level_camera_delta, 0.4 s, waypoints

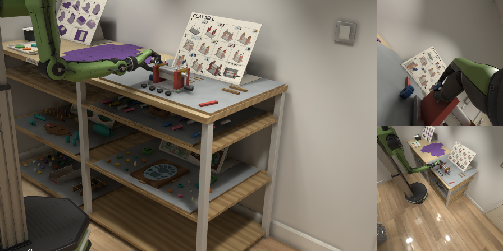R -118 561 2063, 74 55 39, 28 -78 57, 14, tips 16 26 125, 15 67 125, 7 43 74, -10 40 66. Base. Camera 652, 1 38 92, 100 -3 0

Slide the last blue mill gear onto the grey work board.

R501500500499500500486t500511497i501490497m500500498r500500498 B500500500
